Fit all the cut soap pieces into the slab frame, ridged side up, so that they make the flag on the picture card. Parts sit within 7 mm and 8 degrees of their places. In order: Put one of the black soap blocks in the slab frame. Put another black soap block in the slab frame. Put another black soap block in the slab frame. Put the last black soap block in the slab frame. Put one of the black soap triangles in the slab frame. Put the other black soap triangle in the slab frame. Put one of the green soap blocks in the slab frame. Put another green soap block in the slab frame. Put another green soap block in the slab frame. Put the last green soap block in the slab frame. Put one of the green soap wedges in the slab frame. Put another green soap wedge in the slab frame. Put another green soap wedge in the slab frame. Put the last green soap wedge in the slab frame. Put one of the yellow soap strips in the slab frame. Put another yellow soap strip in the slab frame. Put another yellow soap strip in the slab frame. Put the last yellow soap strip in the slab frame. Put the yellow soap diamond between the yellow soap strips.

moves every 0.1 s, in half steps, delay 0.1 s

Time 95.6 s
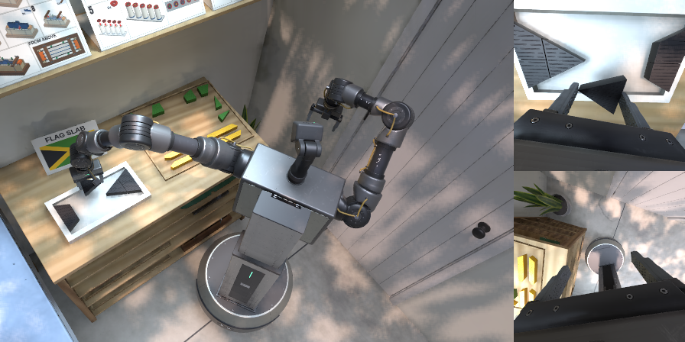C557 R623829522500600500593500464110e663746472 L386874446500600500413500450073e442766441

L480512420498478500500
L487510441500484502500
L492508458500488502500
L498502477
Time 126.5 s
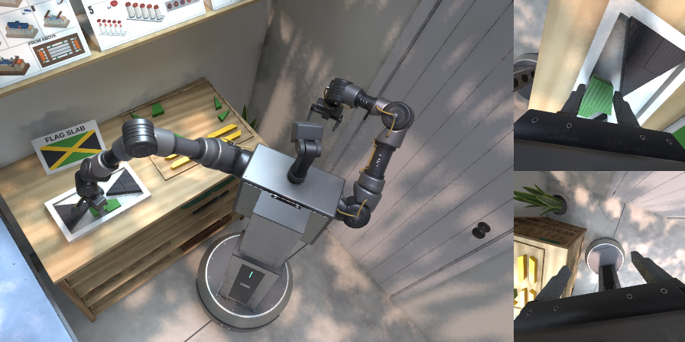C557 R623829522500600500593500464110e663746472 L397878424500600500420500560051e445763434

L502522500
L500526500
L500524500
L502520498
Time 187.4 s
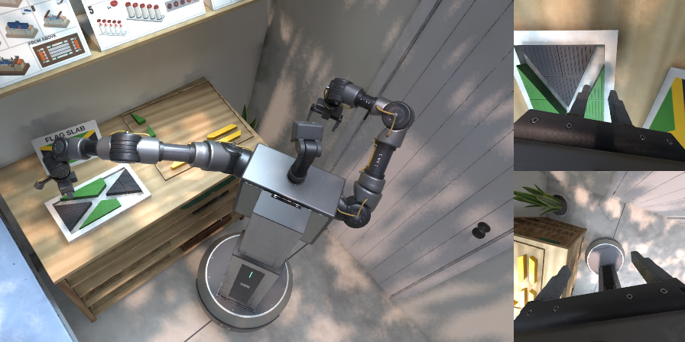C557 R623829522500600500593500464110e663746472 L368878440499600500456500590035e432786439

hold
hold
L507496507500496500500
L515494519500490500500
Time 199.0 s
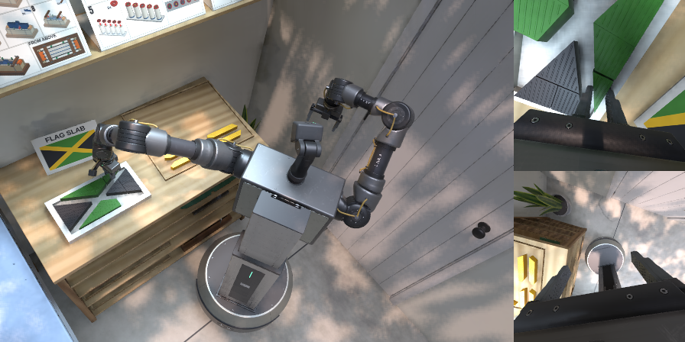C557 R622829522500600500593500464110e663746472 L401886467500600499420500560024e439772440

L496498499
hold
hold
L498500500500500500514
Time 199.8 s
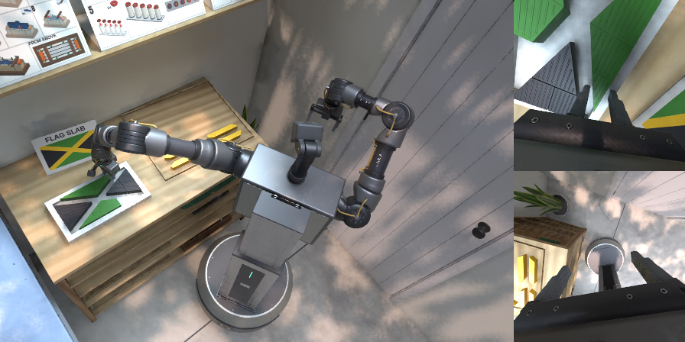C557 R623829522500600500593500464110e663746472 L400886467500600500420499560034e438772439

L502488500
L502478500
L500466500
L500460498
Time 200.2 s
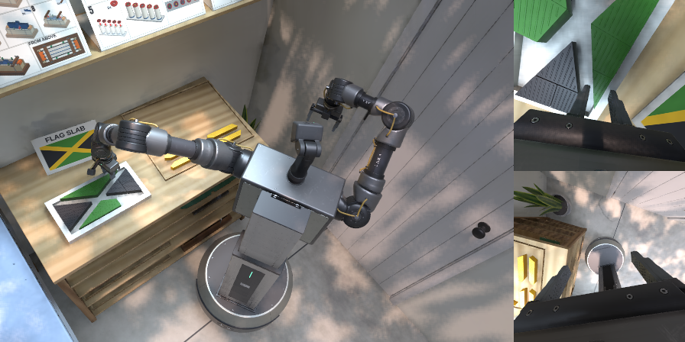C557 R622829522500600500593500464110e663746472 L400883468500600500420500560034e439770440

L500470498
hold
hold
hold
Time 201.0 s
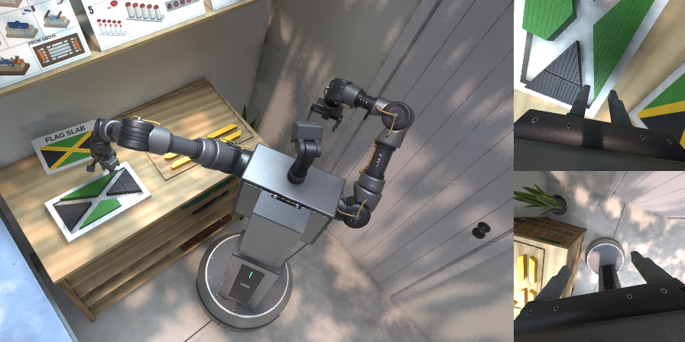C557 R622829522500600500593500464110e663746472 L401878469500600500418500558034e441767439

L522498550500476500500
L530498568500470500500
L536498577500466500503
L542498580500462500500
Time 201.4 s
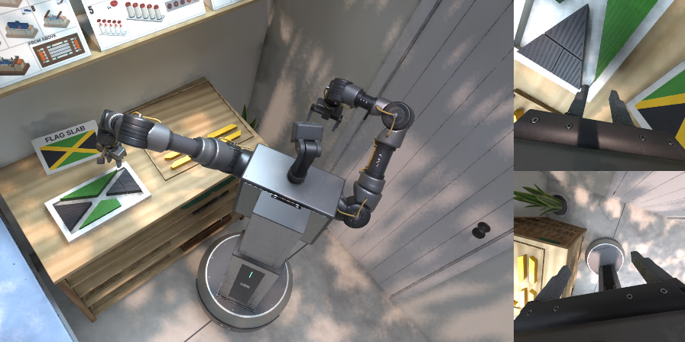C557 R622829522500600500593500464110e663746472 L406877480500600500410500543041e441767443

L544500580500462498500
L542500580500462500500
L540502579500462500500
L542500582500462500500
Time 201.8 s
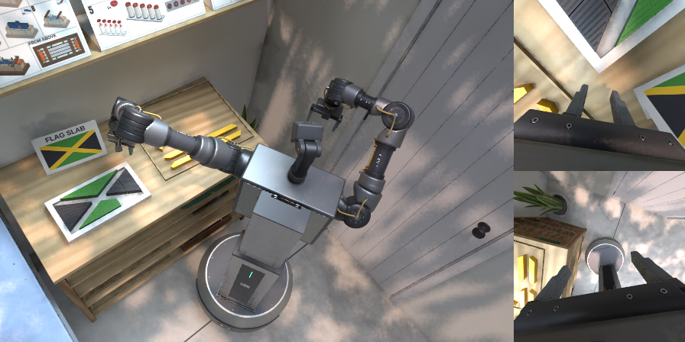C557 R623829522500600500593500464110e663746472 L414877496500600499401500517041e439769450

L542500580500462500505
L542500580502462500500
L542502582502462500500
L542506582500462498500
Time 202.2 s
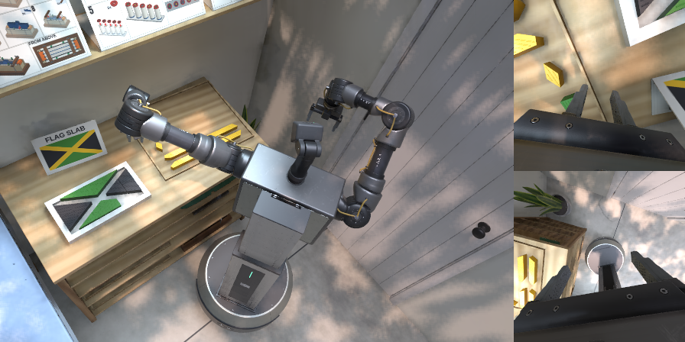C557 R623829522500600500593500464110e663746472 L423877513499600500401499490046e436773460

L540510579500462498497
L537512571500466500500
L533514558500472500500
L524512542500480500500
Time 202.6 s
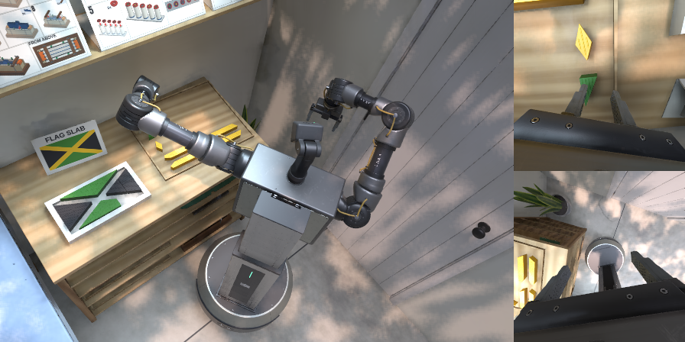C557 R622829522500600500593500464110e663746472 L431879528500600499406500465043e434779472

L518510529502486500500
L510506516
hold
L500498500500500500500
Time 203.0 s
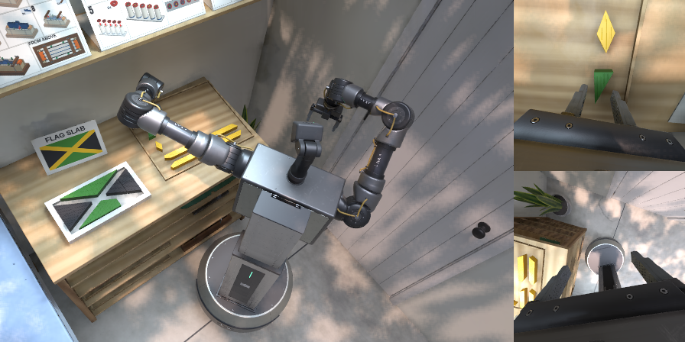C557 R622829522500600500593500464110e663746472 L434881533500600500410500457043e434784478

hold
hold
hold
L500508500
L500518498
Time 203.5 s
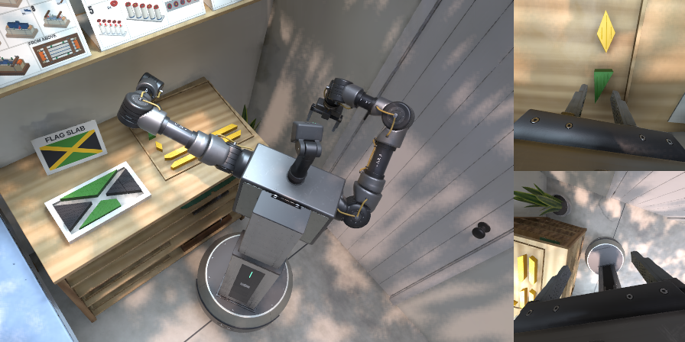C557 R623829522500600500593500464110e663746472 L434881533500600500410500457043e434784478

L500526498
L500528500
L502524500
L502518498
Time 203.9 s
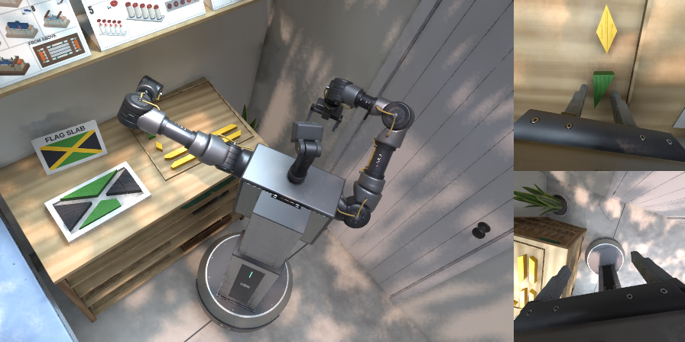C557 R622829522500600500593500464110e663746472 L434886533500600500410500457043e433786479

L500510500
L500504500
hold
L500500498500500500496
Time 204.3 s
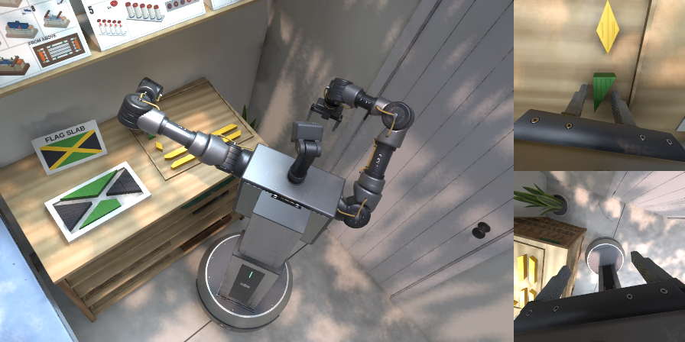C557 R623829522500600500593500464110e663746472 L434888533500600500410500457043e433787480

hold
hold
L500500500500500500496
hold
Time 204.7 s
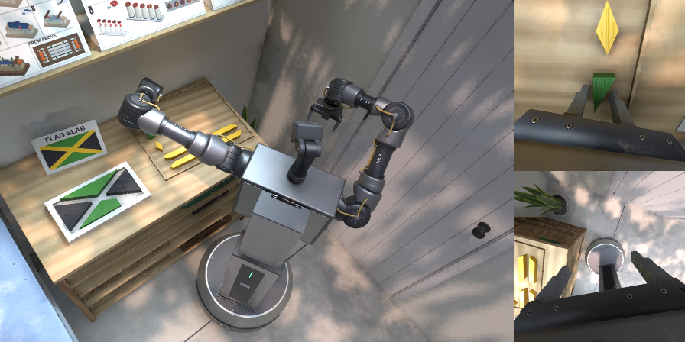C557 R623829522500600500593500464110e663746472 L434888533500600500410500457035e433787479

L500500500500500500496
hold
L500498500500500500496
hold
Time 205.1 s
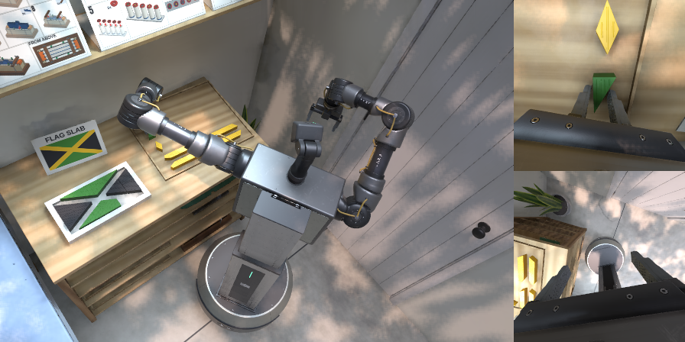C557 R623829522500600500593500464110e663746472 L434888533500600500410500457027e433787480

L500500500500500500496
hold
L502500500500500500496
hold
hold
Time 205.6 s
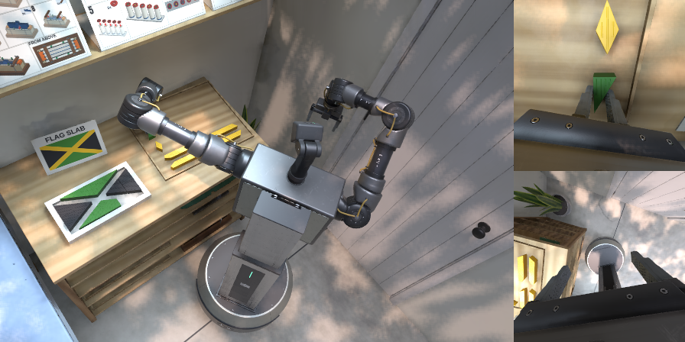C557 R623829522500600500593500464110e663746472 L434888533500600500410500457024e433787480

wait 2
L500488498
L500474500
L500456500
L500446498
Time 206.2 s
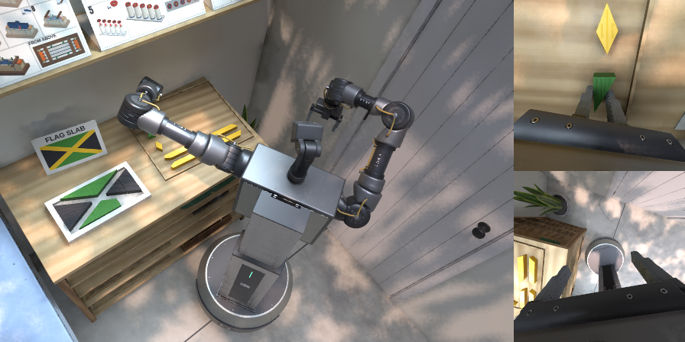C557 R622829522500600500593500464110e663746472 L434885533500600500410500457024e433785478

L496446489500504500500
L489454480500510500500
L481470467500518500500
L475488454500524500500
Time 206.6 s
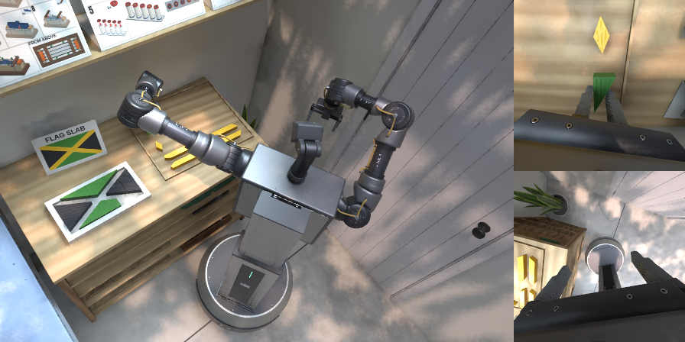C557 R623829522500600500593500464110e663746472 L433876531500600500408500460024e434780475

L467496438500532500500
L463498427500536500500
L466498420500538500500
L472500419500540500500
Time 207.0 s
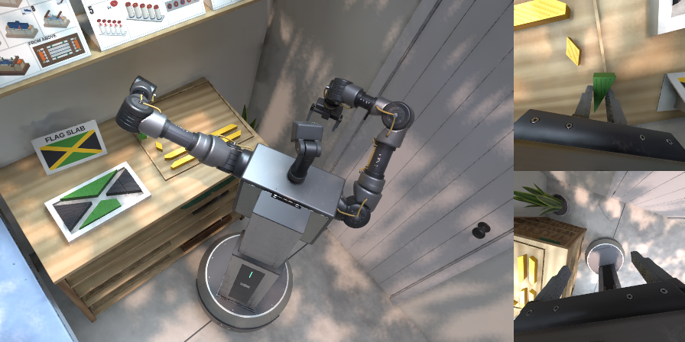C557 R622829522500600500593500464110e663746472 L426874520500600500402500480024e435775465

L474498419500540500500
L476498419498538500500
L479498418498538500500
L483498416500540500500
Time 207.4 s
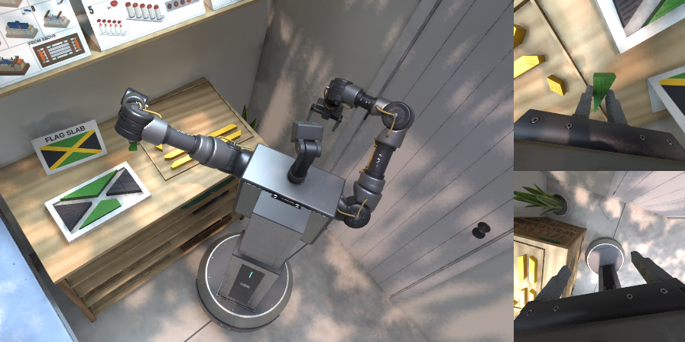C557 R623829522500600500593500464110e663746472 L420874501500600500401500511024e439769451

L485498417500540500500
L489498415500540502500
L493500414500540500500
L498500413500540500500
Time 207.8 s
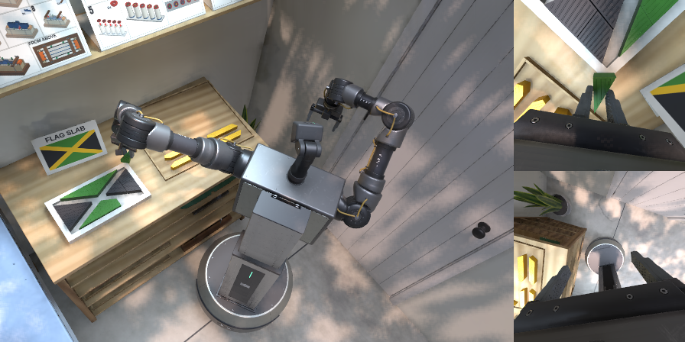C557 R622829522500600500593500464110e663746472 L417874484500600500408500539024e443765439

L502500413500540500500
L503500415500540500500e536454490
L507500416498538500500e542424551
L511498419498538500500e539426575
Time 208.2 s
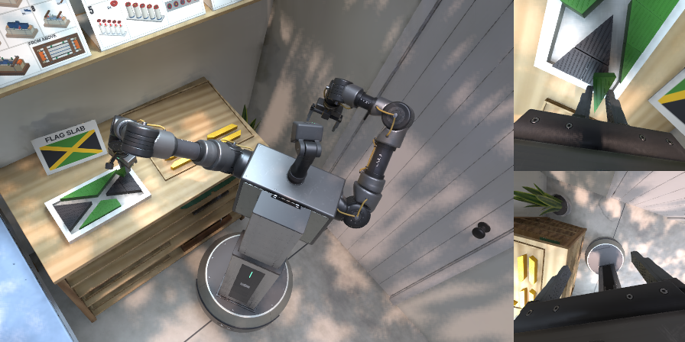C557 R622828522500600500593500464110e663746472 L417874466500600500423500563024e450756437

L515498421500538500500e528454553
L517504420502538500500e516476525
L516510426502534500500e506492513
L516516436500528500500e498500510
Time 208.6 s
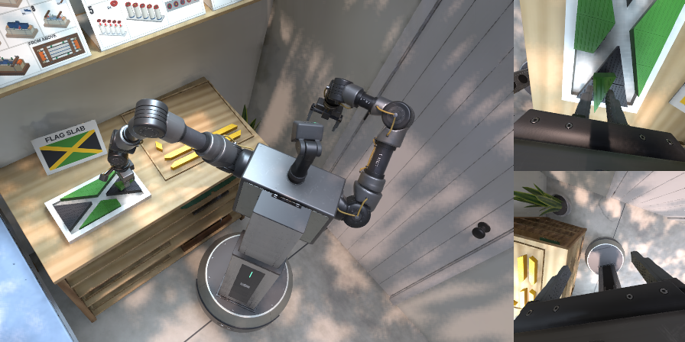C557 R623829522500600500593500464110e663746472 L420875452500600500440500580024e453750444

L515514454500522500500e495504507
L513512468500516500500
L507506483498508500500e495502503
hold
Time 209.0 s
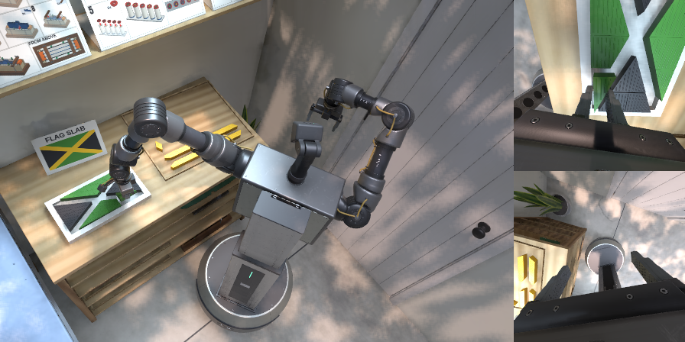C557 R623829522500600500593500464110e663746472 L423878441500600500454500589024e452751445

L500500498500502502500
hold
L500498500500500500500
hold
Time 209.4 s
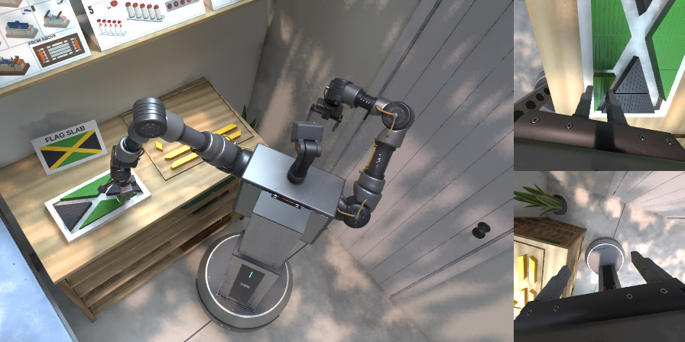C557 R622829522500600500593500464110e663746472 L423878441499600500456500590024e452751445

hold
L500504500e496504512
L500508502e491508519
L500516502e485512520
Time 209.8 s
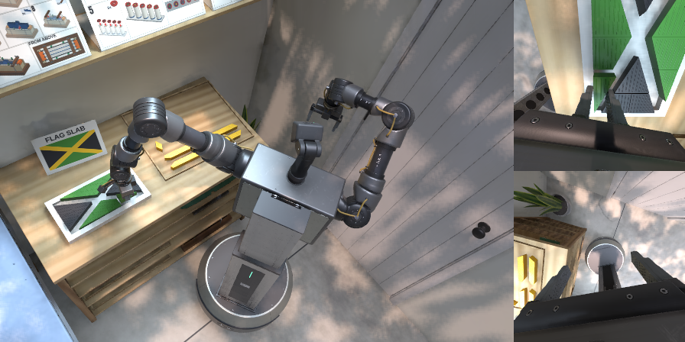C557 R623829522500600500593500464110e663746472 L423878441500600500455500589024e452751446

L500522500e481516515
L500524500
L500524500
L500522498
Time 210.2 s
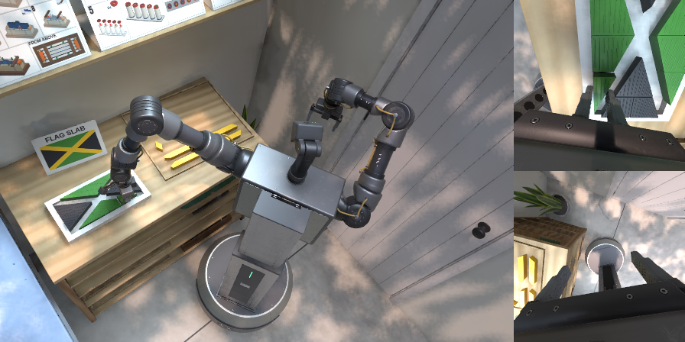C557 R622829522500600500593500464110e663746472 L423882441500600500455500589024e449754449

L501518496
L499508496
L499502496
hold
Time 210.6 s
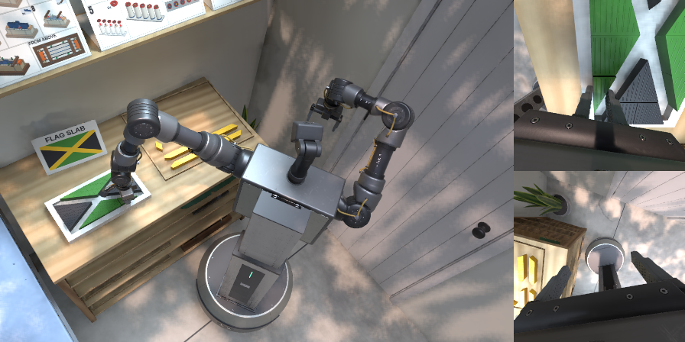C557 R622829522500600500593500464110e663746472 L423886441500600500455500589024e447757448

L501500496
hold
hold
L500498498
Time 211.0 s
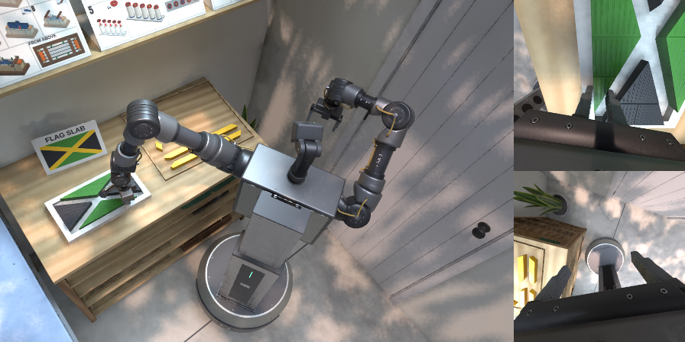C557 R622829522500600500593500464110e663746472 L423886440500600500455500589024e447757448

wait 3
L500500498500500500514
L500500498500500500510
hold
hold
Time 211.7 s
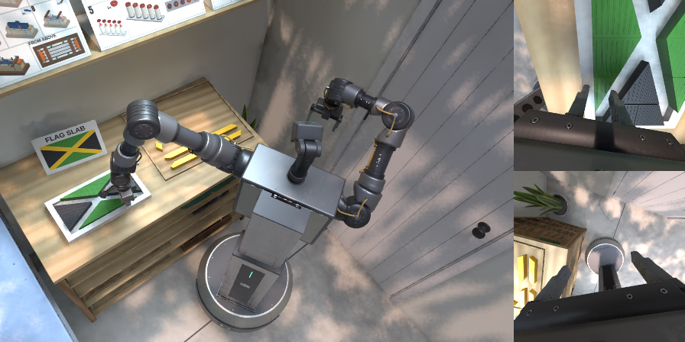C557 R623829522500600500593500464110e663746472 L423886440500600500455500589038e447757448

hold
hold
L500498500
L500488500
L502478500
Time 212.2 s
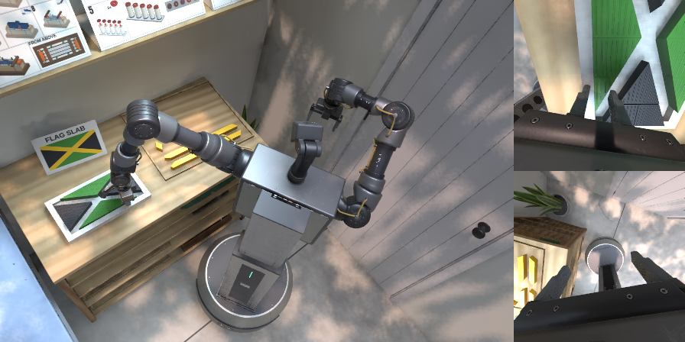C557 R622829522500600500593500464110e663746472 L423886440500600500455500589034e447757448

L502466500
L502460500e521472522
L500470500
hold
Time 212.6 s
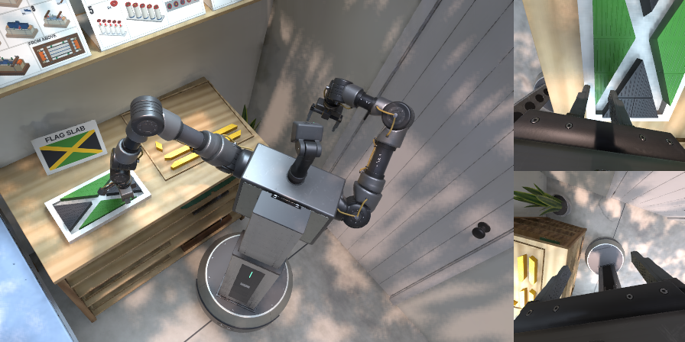C557 R623829522500600500593500464110e663746472 L423880440500600500455500589034e450752450

hold
hold
hold
L496496514
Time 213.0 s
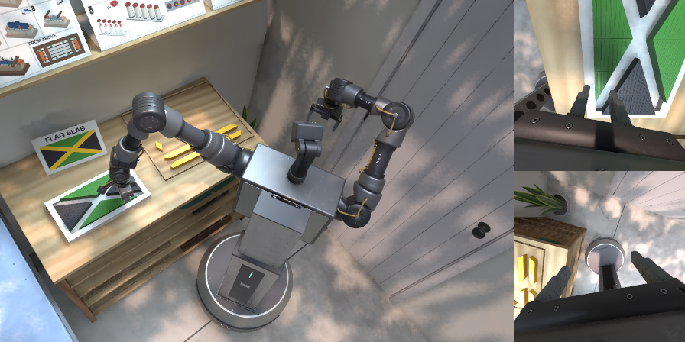C557 R622829522500600500593500464110e663746472 L423878440500600500455500589034e451751451

L491492531500498500500
L486494552
L483498570500498500500
L482500590500498500500
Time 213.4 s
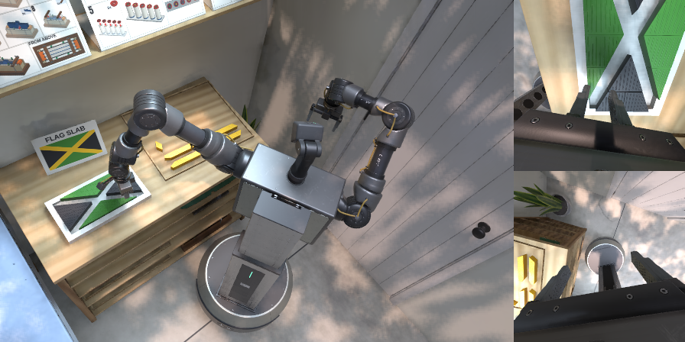C557 R623829522500600500593500464110e663746472 L421877447500600500454500589034e451751457

L483500605500496500505
L490500614
L498500615502496500500
L506502612
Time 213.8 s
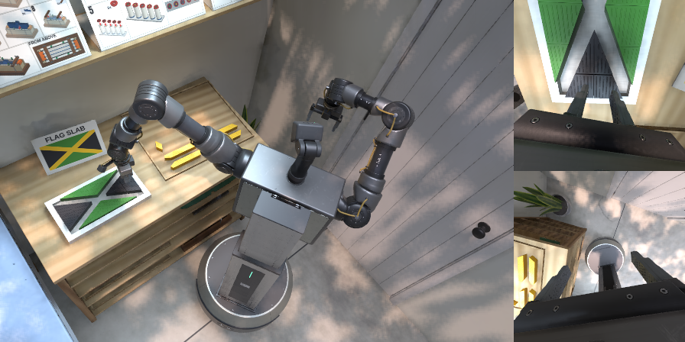C557 R622829522500600500593500464110e663746472 L418877466500600499453500588039e451751466

L513500611500498500500
L523498611500498500500e513502559
L531498612500496500500
L537500609
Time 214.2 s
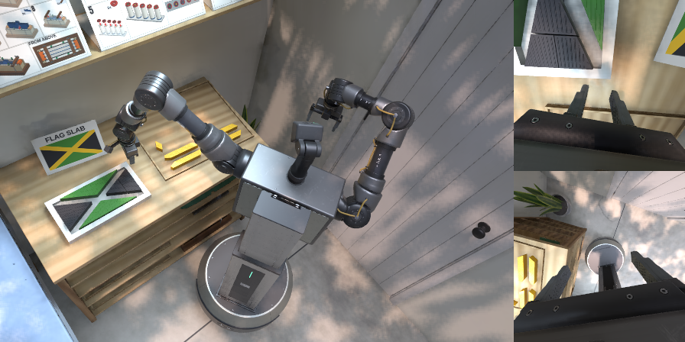C557 R622829522500600500593500464110e663746472 L421877492500600499451501587039e453752480

L544500608502496500504
L549500601
L555500598502496500500e520502552
L566498594500498500497
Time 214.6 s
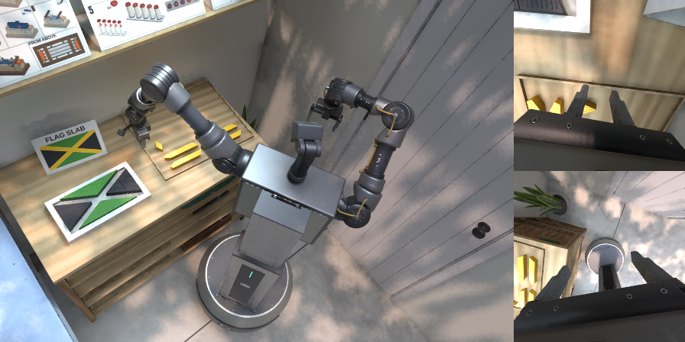C557 R622829522500600500593500464110e663746472 L429877511500600500449500586043e455753487

L573498589500498500500
L581498580500496500500
L588498573
L593500565e514508528
